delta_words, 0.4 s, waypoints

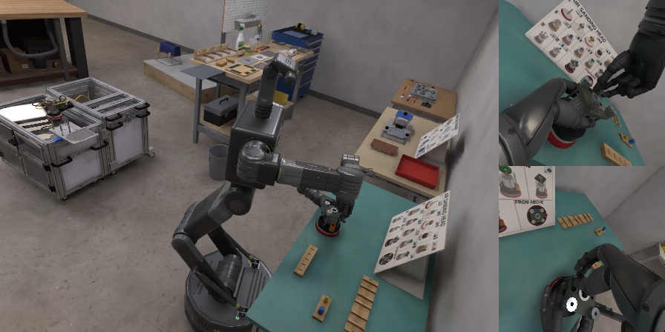R 540 892 1030, 1 100 -1, -10 0 -100, 16, tips 12 31 125, 26 60 126, 6 63 126, -9 41 56, -23 42 51. L 508 944 1064, -5 8 -100, -100 0 5, 58, tips 19 -15 128, 26 -90 128, 3 -87 131, -13 -118 118, -31 -109 99. Base. Camera 1840, 8 56 82, 99 -14 0

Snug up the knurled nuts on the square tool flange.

R right 1 down 1 cw 41 close 15t505523492i497487496m500488495r500501500l501500500 L right 0 tipaway 0 close 15t501466495i500514501m501516498r500500500l500499499 B500500500
